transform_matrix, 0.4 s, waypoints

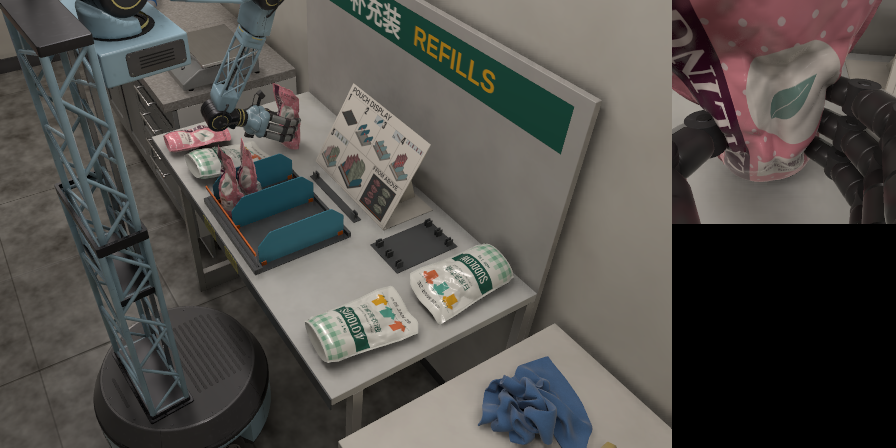R 625 213 102, 91 -9 -41, -9 -100 2, 59, tips 0 -50 176, 30 34 179, 0 32 179, -30 30 179. Camera -360 -1431 1301, 44 61 -66, 81 -59 0
matrix: 0.408 -0.086 0.909 0.625 -0.012 -0.996 -0.088 0.213 0.913 0.025 -0.407 0.102; gripper: 0.059; thumb: 0.000 -0.050 0.176; index: 0.030 0.034 0.179; middle: 0.000 0.032 0.179; ring: -0.030 0.030 0.179

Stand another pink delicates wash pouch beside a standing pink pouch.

matrix: 0.361 -0.078 0.929 0.624 -0.005 -0.997 -0.082 0.214 0.932 0.025 -0.360 0.090; gripper: 0.047; thumb: 0.000 -0.046 0.175; index: 0.030 0.031 0.178; middle: 0.000 0.029 0.178; ring: -0.030 0.027 0.178
